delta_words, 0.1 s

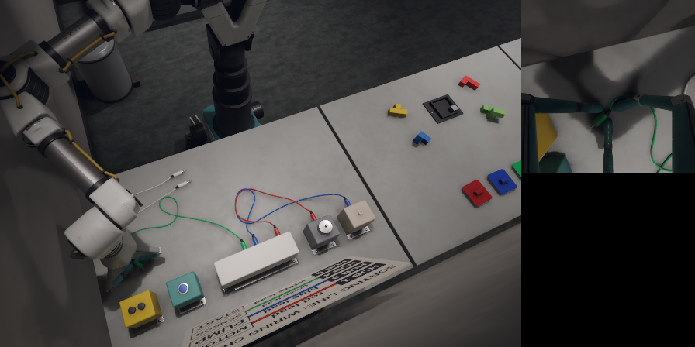R -290 931 168, 0 100 0, 33 0 94, 20, tips 0 -17 167, 14 8 167, -15 8 168. Base. Camera 910, 4 90 43, 100 -5 0

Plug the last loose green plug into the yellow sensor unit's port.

R right 1 down 1 tipaway 0 close 8t500504501i496498500m504498500 B500500500
